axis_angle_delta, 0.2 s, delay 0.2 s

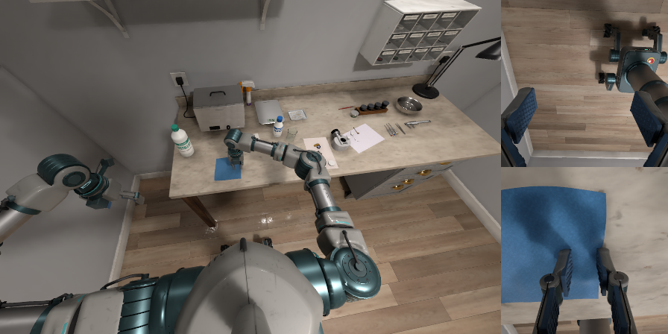R 536 -3 916, 0 0 -100, -6 -100 0, 26. L 315 386 1116, 0 0 -100, 0 -100 0, 96. Base. Camera 70 -6 1668, 51 -7 -85, -14 -99 0

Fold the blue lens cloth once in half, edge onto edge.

right position: 0.0 0.0 -0.3; rotation: -0.04 0.14 -0.99 0.5; gripper: 1.9
left position: 0.1 0.0 0.0; rotation: -0.60 0.80 0.05 0.1
base: 0.0 0.0 0.0
